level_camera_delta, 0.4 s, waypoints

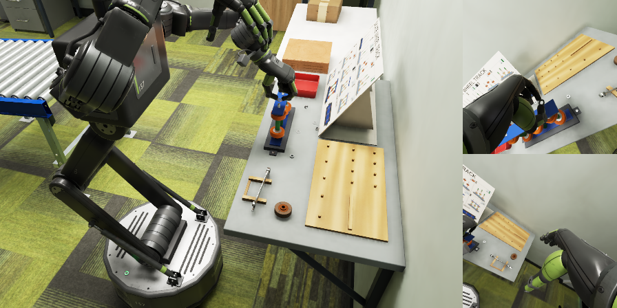R 4 318 708, 0 100 0, 96 0 -27, 96, tips 15 -12 123, 21 106 124, 4 106 125, -13 107 122, -28 104 102. L 129 618 931, 4 100 -1, -96 4 27, 3, tips 18 -33 106, 18 -58 108, 7 -44 68, -10 -41 60, -21 -40 54. Base. Camera 1599, -2 67 75, 100 3 0

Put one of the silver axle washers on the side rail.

R500500500500500500500 L502522523500500500497t500498499i500503498m500500499r500500500l500500500 B500500500
